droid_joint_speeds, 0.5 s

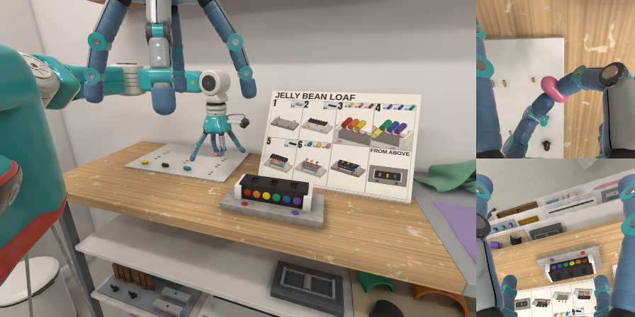R joints 109 29 -58 92 111 -106 2, 354 -3 327, 0 0 -100, 0 100 0, 126, tips 0 -73 123, 72 0 123, 0 72 123, -72 0 123. L joints 45 83 -42 105 -91 89 -43, 417 441 90, 0 0 -100, 26 -96 0, 10, tips 0 12 111, 83 0 119, 0 -11 112, -80 0 120. Torso joints 453. Base. Camera 381 -248 348, 13 92 -37, 99 -14 -1

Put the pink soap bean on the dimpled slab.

[0.00, 0.00, 0.00, 0.00, 0.00, 0.00, 0.00, 0.00, 0.000, 0.000, 0.000, 0.000, 0.000, 0.000, 0.000, 0.000, 0.000, 0.000, 0.000, 0.000, 0.27, -0.35, -0.08, -0.11, -0.10, 0.21, 0.91, 1.00, 0.000, 0.000, 0.000, 0.000, 0.000, 0.000, 0.000, 0.000, 0.000, 0.000, 0.000, 0.000, 0.000, 0.000, 0.000, 0.000]
